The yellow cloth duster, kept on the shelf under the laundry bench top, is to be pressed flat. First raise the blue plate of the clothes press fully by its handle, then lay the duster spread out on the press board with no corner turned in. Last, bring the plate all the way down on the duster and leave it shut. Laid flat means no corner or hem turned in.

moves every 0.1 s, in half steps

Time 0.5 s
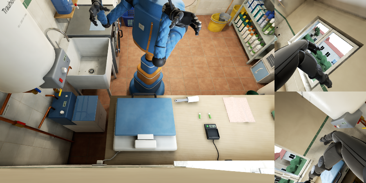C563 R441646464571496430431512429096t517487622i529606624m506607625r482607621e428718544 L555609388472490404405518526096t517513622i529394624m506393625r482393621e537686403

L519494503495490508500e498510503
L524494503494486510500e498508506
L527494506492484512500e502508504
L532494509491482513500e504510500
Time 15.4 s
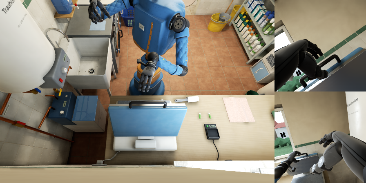C563 R450634440558551437453457422080t517498624i528594625m506594624r483594621e420688525 L506680347479558421514581556051t517488624i526421625m506420625r484420621e583718405

R519476470496496536500t500504500i500497500e507460467 L463544595e467534526
R518478471499496535500t500507500i500497500m500497500r500496500e507458471 L463542592e462536530
R517478470497496534500t500501500i500497500r500498500 L463546588504502498500e460536534
R516478467497496534500t500503500i500496500m500496500r500496500 L461552584509502496500t500501500i500499500m500498500r500498500e460534536
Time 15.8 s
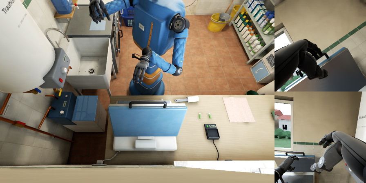C563 R453630432545564438470445422070t517504624i528590625m506591624r484590621e421679519 L497690367479559422515581557051t517487624i527420625m506420625r484420621e576726412

R518478469496496536500t500505500i500496500m500498500 L461554580512504496500e462530537
R518478471497496534500t500515500i499492501m500496500r500497500 L463558576513506494500t500502500i500498500m500498500r500498500e466530538
R515482476499498528500t500502500i500498500 L464562572516506494500i500498500e468530539
R511484483498498522500t500504500i500496500m500497500 L463564569519508493500t500502500i500498500m500498500r500498500e468526539
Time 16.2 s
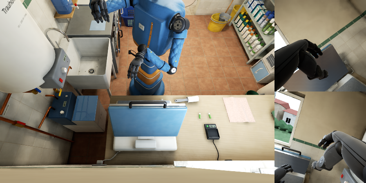C563 R456626425529573438487439422056t517513624i527584625m506587624r484587621e424670514 L489704383479567429520574564054t516488624i527418625m506418625r484418621e569733420

R505490492t500495499i500502499m500499500 L463564569519508493500t500502500i500498500m500498500r500498500e473524539
Ri500502500 L463564569519508493500t500502500i500498500m500498500r500498500e471522541
R502498504500500500500 L462564568520508494500t500503500i500497500m500498500r500498500e473520542
R502498504 L463564566520506494500m500498500r500498500e475518543
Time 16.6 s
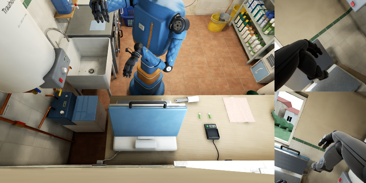C563 R457625424526574438491438422061t517508623i527586625m506586624r484586621e425668513 L480719398478578441528562573059t516491624i527416625m506415625r484415621e563738430

L465562566518506495500t500503500i500498500m500497500r500498500e479516541
L469558561516508494500i500498500r500498500
L475542546512506496500
L485528531508504498500
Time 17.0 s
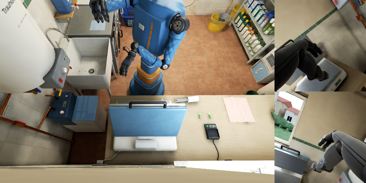C563 R457625424526574438491438422062t517508623i527586625m506586624r484586621e425668513 L473732411480585452533552578064t516493624i527413625m506413625r484413621e559741438

L494512517506502499500
L498502506
hold
hold
hold
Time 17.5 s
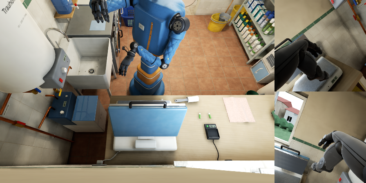C563 R457625424526574438491438422062t517508623i527586625m506586624r484586621e425668513 L472734413480587454534550579064t516493624i527413625m506413625r484413621e558742440

hold
R504496505
R504494505
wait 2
R503498502
hold
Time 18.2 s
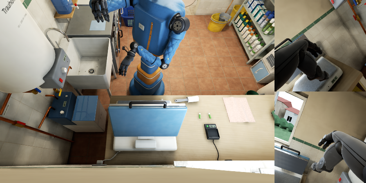C563 R457625424526574438491438422062t517508623i527586625m506586624r484586621e425668513 L472734413480587454534550579064t516493624i527413625m506413625r484413621e558742439

R503500502
R503504502e497502505 L502502501e499504497
R502510501e494502510 L502510501e499512497
R502516501e491508511 L502516501e498520496
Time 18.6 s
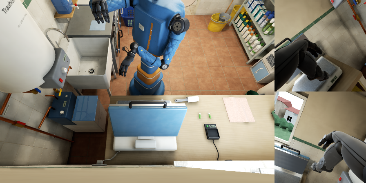C563 R457627424526574438491438422062t517508623i527586625m506586624r484586621e424668514 L472736413480587454534550579064t516493624i527413625m506413625r484413621e558743439

R503522502e492516509 L502522501e498526496
R503528502e493522507 L502528501e498532499
R502532501e493528507 L502534501e498538499
R502540501e493534507 L502540504e498542499
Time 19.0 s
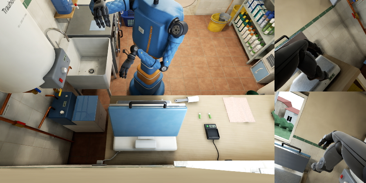C563 R457635424526574438490438422062t517508623i527586625m506586624r484586621e422673516 L472744413480587454534550579064t516493624i527413625m506413625r484413621e558750439

R503546502e491540506 L503544502e501544498
R502548504e491544506 L502550501e503544499
R502546501e492542505 L502546501e500544500
R502542501e493538503 L502542501e498544499
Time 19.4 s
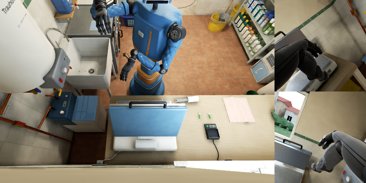C563 R457646424526574438490438422062t517508623i527586625m506586624r484586621e420682518 L472755413480587454534550579064t516493624i527413625m506413625r484413621e559760439

R503538502e494538501 L502538501e497542498
R503538502e496538500 L502538501e497542498
R502538501e494538498 L502538501e497542498
R502538501e493538500 L502538501e497542498
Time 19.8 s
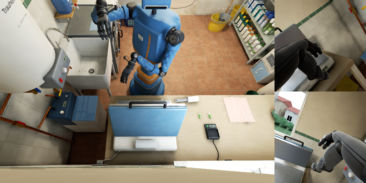C563 R456655424526574438490438422062t517508623i527586625m506586624r484586621e418690518 L472764413480587454534550579064t516493624i527413625m506413625r484413621e558770439

R502536501e494536498 L502536501e497542498
R502538501e494538498 L502538501e497542498
R503538502e494540498 L502538501e495542497
R503540502e492540497 L502540501e497542498
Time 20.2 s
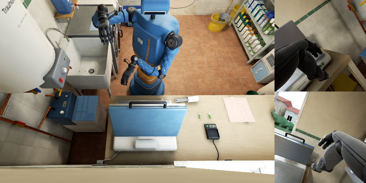C563 R457664424526574438490438422062t517508623i527586625m506586624r484586621e417699518 L472773413480587454534550579064t516493624i527413625m506413625r484413621e558779438

R502538501e492538497 L502538501e497542498
R501536503e492538497 L502536501e495542497
R501536503e493538496 L502536501e493542496
R502540501e492540497 L502540501e495544497
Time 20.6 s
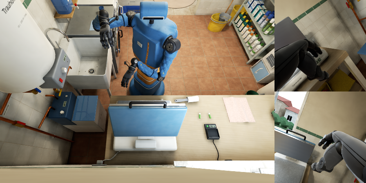C563 R456673424526574438490438422062t517508623i527586625m506586624r484586621e415707518 L472782413480587454534550579064t516493624i527413625m506413625r484413621e558789438

R504540500e492540495 L502540501e495544497
R503542502e492542495 L502540501e497544498
R502540501e492540495 L502538501e497542498
R502536501e492538495 L501538503e495542497
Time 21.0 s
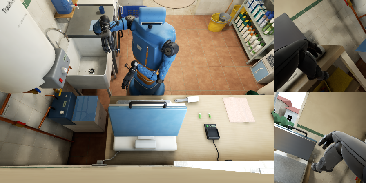C563 R456683423526574438490438422062t517508623i527586625m506586624r484586621e413716517 L472792413480587454534550579064t516493624i527413625m506413625r484413621e557799437

R503534502e492538495 L502536501501500498500e493542496
R502536501e492538495 L502536501e493542496
R502540501e490540496 L502538501e498542496
R502538501e492538495 L502538501e498542496
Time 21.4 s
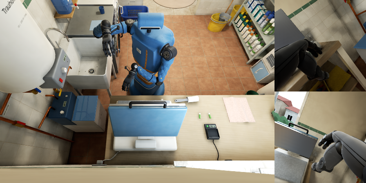C563 R456692423526574438490438422062t517508623i527586625m506586624r484586621e411724516 L472801413480587455535549580064t516493624i527413625m506413625r484413621e556808437

R503534502e490536494 L502536501e497542498
R503536502e490538494 L502536501e497542498
R502536501e490538494 L502534501e496542495
R502536501e490538494 L502536501e496542495
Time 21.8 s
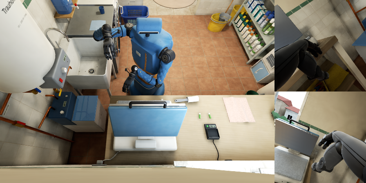C563 R456700423526574438490438422062t517508623i527586625m506586624r484586621e409732515 L472809413480587455535549580064t516493624i527413625m506413625r484413621e555818436

R503536502e490538494 L502538501e498542496
R503532502e491536492 L502534501e495542497
R502534501e489536491 L502534501e495542497
R503536502e489536491 L502534501e493542496
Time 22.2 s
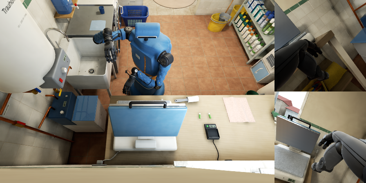C563 R456709423526574438491438422062t517508623i527586625m506586624r484586621e406740514 L472818413480587455535549580064t516493624i527413625m506413625r484413621e555827436

R503538502e488538492 L502536501e496544495
R502534501e488536492 L502536501e496544495
R502536501e488538492 L502536501e496544495
R502536504e488538492 L502536501e495544497
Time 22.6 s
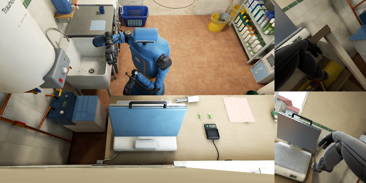C563 R456717423526574438490438422062t517508623i527586625m506586624r484586621e404748512 L472826413480587455535549580064t516493624i527413625m506413625r484413621e554837435

R502534504e489536491 L502534501e493544496
R505530503e489532491 L501528503499500502500e490542494
R505524503e490528489 L501524503e487542494
R505518503e492522490 L502518501e490534496
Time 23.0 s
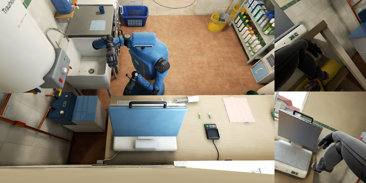C563 R456724424526574438490438422062t517508623i527586625m506586624r484586621e401755510 L472833413480587454534550579064t516493624i527413625m506413625r484413621e552846434

R505512503 L502512501e495520497
Le499508497
R503500502
hold
R502500501
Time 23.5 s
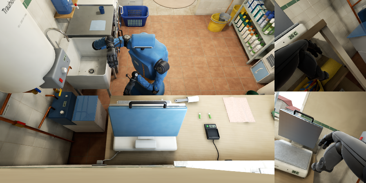C563 R457725424526574438490438422062t517508623i527586625m506586624r484586621e401756509 L472834413480587454534550579064t516493624i527413625m506413625r484413621e551849434

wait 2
Li500499500
Lt500504500i500496500m500509497r500503500
Lt501510500i501489500m500527486r502519493
Lt501516499i502485499m500540464r503541474
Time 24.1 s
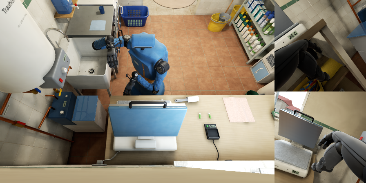C563 R457725424526574438491438422062t517508623i527586625m506586624r484586621e401756510 L472834413480587454534550579065t517501624i528404625m506434615r485427616e551849434

Lt500515498i501487498m500530458r503539457
Lt500509498m500514472r501524459
hold
Lm500501494
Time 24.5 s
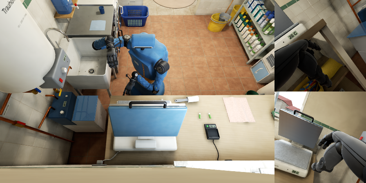C563 R457725424526574438490438422062t517508623i527586625m506586624r484586621e401756510 L472834413480587454534550579070t517512622i529395623m506456579r487460571e551849434

Lr500500495
Lr500499496
hold
hold
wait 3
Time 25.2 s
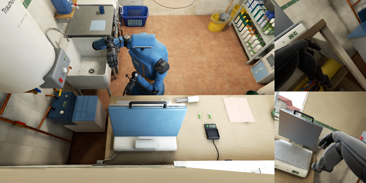C563 R457725424526574438490438422062t517508623i527586625m506586624r484586621e401756510 L472834413480587454534550579071t517513622i529395623m506456575r487460567e551849434

L505520489500492500500t500496502i499504502
L507544478500482500500t500491502i499508502
L509566468503472499500t500490502i499508502
L510578461503466499500t500483503i499515503m500500497r500500498e506504513
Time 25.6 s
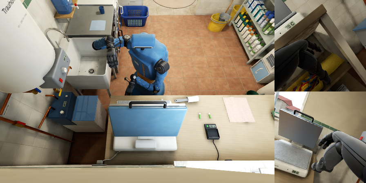C563 R457725424526574438490438422062t517508623i527586625m506586624r484586621e401756510 L473846407488587453521549585058t517504624i528403626m506456575r487460567e554850436

L510584454503464499500t500499500i500503499m500500499r500501500e499504509
L509584449506468499500t500498499i500505499m500500501r500500501e493502507
L504578438511474498500t500499498i500504498r500500501e489498498
L497572430517482499500t500497498i500502499m500500501
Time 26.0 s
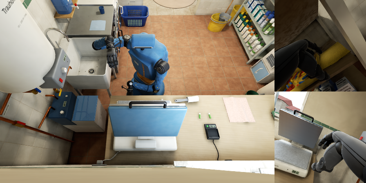C563 R457725424526574438491438422062t517508623i527586625m506586624r484586621e401756509 L475864395500590457502543590047t517497624i527412625m506456575r487460567e553850437

L491564421522490500500t500499499i500502500
L486558413525498502500t500491501i499512500m500500498r500500498
L486546410527500503500t500498500i500502500m500500499r500500499e482484450
L488538411526502500500t500494500i500505500e482474424
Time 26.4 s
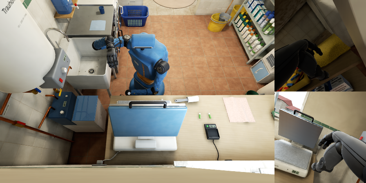C563 R457725424526574438490438422062t517508623i527586625m506586624r484586621e401756509 L472878376500597475499525597040t517493624i527417625m506456574r487460566e549848430

L489526410524502499500t500502499i501495500m500500501r500500501e481466419
L493514415523500501500e479468437
L494506435519500503500
L496504455513502501500t500501500
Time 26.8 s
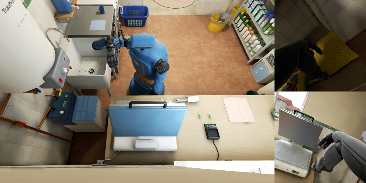C563 R457725424526574438490438422062t517508623i527586625m506586624r484586621e401756509 L470882360500600491499509600042t517494623i527414625m506456575r487460567e545842416

L498500477
hold
L500496500
hold
L500500500
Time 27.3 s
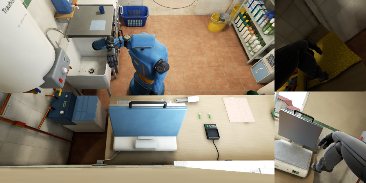C563 R457725424526574438491438422062t517508623i527586625m506586624r484586621e401756509 L470882358500600492500508600043t517494623i527414625m506456575r487460567e544840414

L502512489502502501500
L505524477506504502500
L505530477504504500500
L502528485503504499500t500498500i500501500
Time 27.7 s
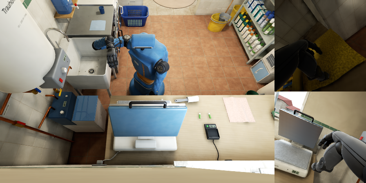C563 R457725424526574438490438422062t517508623i527586625m506586624r484586621e401756509 L470888354500600496502504600043t517494623i527414625m506456575r487460567e544840413

L502522494t500496500i500504500
L503514499t500499500i500501500
L501506503t500495500i500505500m500500499
Lt500499500i500499500m500500501
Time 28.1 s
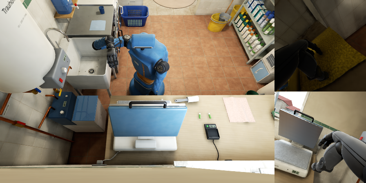C563 R457725424526574438491438422062t517508623i527586625m506586624r484586621e401756509 L470891353500600496503504600039t516492623i527418625m506456574r487460567e543839413

L503504502m500500501
Lt501498500i500501500
Lt501495501i500506500m500500499
Lt502484499i499516498m500500497r500500498
Lt502472497i498526495r500500497
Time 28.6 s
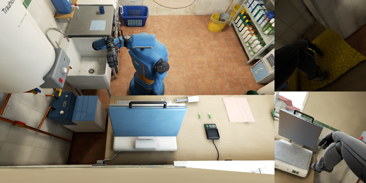C563 R457725424526574438490438422062t517508623i527586625m506586624r484586621e400756509 L470891353500600497503503600034t516490624i526423625m506456574r487460566e543839413

Lt503466493i498528492m500500497r500500497
Li498519494m500500497r500500497
L502500501t501492498i500506499m500500497r500500497
Lt500500501i500500502m500500497r500500497
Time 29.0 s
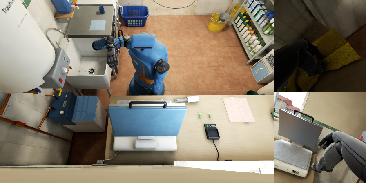C563 R457725424526574438490438422062t517508623i527586625m506586624r484586621e400756509 L470891353500600496503504600000t518464620i524445620m506456570r487460562e543840413

Lt499502502i500498503m500500497r500500497
Lt499503502i500497502
Lt499506502i500494502m500500501r500500501
Lt499511502i501489502m500500505r500500505
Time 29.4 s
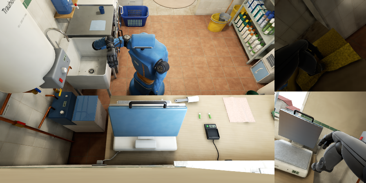C563 R457725424526574438491438422062t517508623i527586625m506586624r484586621e401756509 L470891353500600496503504600000t518465621i525442623m506456568r487460560e543839413

Lt499515502i501485502m500500506r500501506
Lt499514502i501487502m500500505r500500505
Lt500513502i501490501
Lt500511501
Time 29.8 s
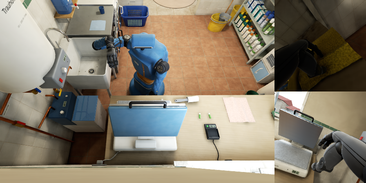C563 R457725424526574438491438422062t517508623i527586625m506586624r484586621e401756509 L470891353500600496503504600019t517477623i526427625m506456574r487460566e543839413

Lt500510501i500496500
Lt500509500
Li500500499
Lt500500501i500503500
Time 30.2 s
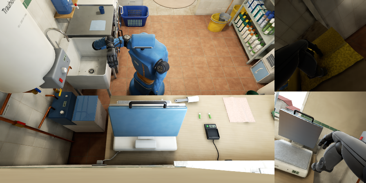C563 R457725424526574438491438422062t517508623i527586625m506586624r484586621e401756509 L470891353500600496503504600026t517483623i526424625m506456575r487460566e543839413

Lt500496500i499505500
Lt500493500i499507500
Lt500495500
Lt500493500i499507500
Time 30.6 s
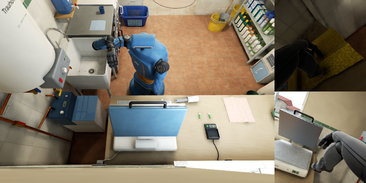C563 R457725424526574438490438422062t517508623i527586625m506586624r484586621e401756509 L470890353500600496503504600020t516480624i526430625m506456575r487460566e543839413

Lt501489500
Lt501488500i500505500
Lt501489500i500506500
Lt500494500i499506500
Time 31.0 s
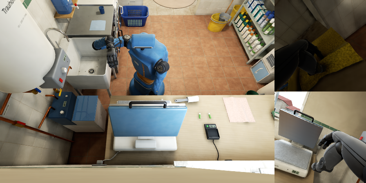C563 R457725424526574438490438422062t517508623i527586625m506586624r484586621e400756509 L470890353500600496503504600007t516470624i525436625m506456575r487460566e543839413

Lt500494500i499506500
Lt501497499i500503499
Lt502484495i499514495m500500499r500500499
Lt503473489i498525488m500500497r500500497
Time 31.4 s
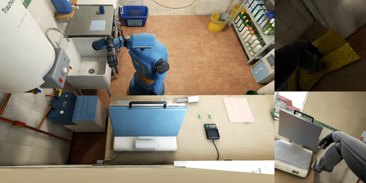C563 R457725424526574438490438422062t517508623i527586625m506586624r484586621e400756509 L470891353500600496503504600000t517464623i524444624m506456574r487460566e543839413

Lt504472488i498526487
Lt503474489i498523488m500500497r500500497
Lt503476490i498522489m500500497r500500497
Lt503478491i498520490m500500497r500500497
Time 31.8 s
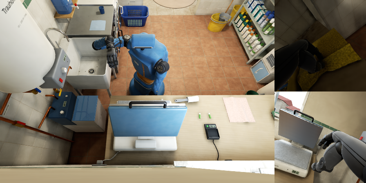C563 R457725424526574438490438422062t517508623i527586625m506586624r484586621e401756509 L470891353500600496503504600000t517461623i524445624m506456570r487460562e543839413

L503500502t503482493i499517492m500500497r500500497
L503484507t502484494i499516493m500500497r500500497
L502468511t502485495i499514494m500500497
L502458523497500501500t502486495i499513494m500500497r500499498
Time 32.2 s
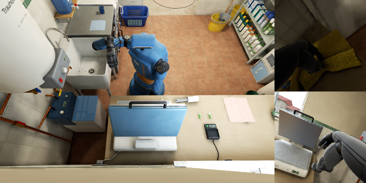C563 R457725424526574438490438422062t517508623i527586625m506586624r484586621e401756509 L470888354500600496503504600000t517462623i524445624m506456566r487460558e544840413

L505460537493502500500t502487496i499512495m500500497
L507468556486502500500t502488496m500499498r500499499e526516519
L509472575478504500500t501489496i499511496r500499499
L511474583476506501500r500499499
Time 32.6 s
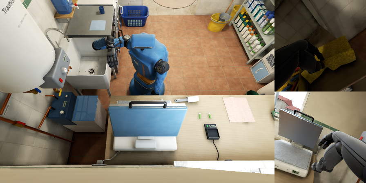C563 R457725424526574438491438422062t517508623i527586625m506586624r484586621e400756509 L472881366499599485505515599000t517462623i524444624m506455564r487458557e550844418

L510468585477506502500t501490497i499510496r500499499
L507458585480508502500t501491497
L507448585483510501500i499509496
L509442586483512501500t501492498i499509497e516506520
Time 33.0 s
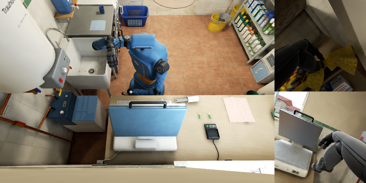C563 R457725424526574438491438422062t517508623i527586625m506586624r484586621e401756509 L473872384496595470511530595000t517462623i524444624m506455564r486457556e556848426

L508438584483514501500e512504515
L506432577485516502500t501491497e504504512
L503424570489516502500t501492497e497508524
L500414559490518501500t501494498i499508497e489508529
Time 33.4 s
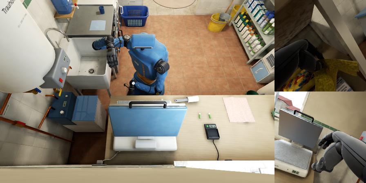C563 R457725424526574438491438422062t517508623i527586625m506586624r484586621e401756509 L474857401490591460521541589000t517461623i524444625m506455564r486457556e558849430

L498410548492520502500t501495499i500506498m500500501r500500501
L496412540493520503500t501496499m500500502r500500502
L495416535494520501500i500505498r500501503
L496434528496516500500t501497499m500501502
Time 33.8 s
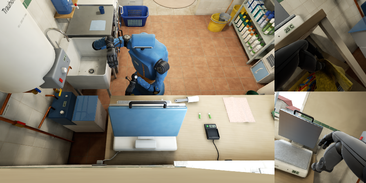C563 R457725424526574438491438422062t517508623i527586625m506586624r484586621e401756509 L473837410483589458533546582000t517462623i524443625m506455565r487458558e553849432

L499456521497510501500t500497499i499504498m500501503r500501502
L501478510r500500502e488496492
Lt500494499i499507498r500500501
Lt501492498i499510497m500500499r500500499
